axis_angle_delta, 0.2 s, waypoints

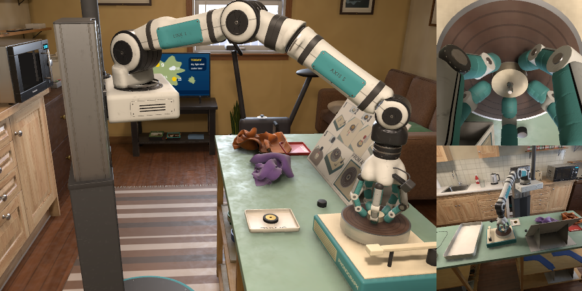R 560 -507 109, 0 1 -100, -45 89 1, 41, tips 0 -28 147, 28 -9 147, 17 23 147, -17 24 147, -28 -9 147. Base. Camera -49 -1200 573, 27 90 -33, 96 -28 1

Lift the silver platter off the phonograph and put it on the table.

position: 0.0 0.0 -0.1; gripper: 2.8; thumb: 0.0 0.9 -0.4; index: -1.2 0.4 -0.6; middle: -0.8 -1.0 -0.6; ring: 0.7 -1.0 -0.6; little: 1.2 0.4 -0.6
base: 0.0 0.0 0.0
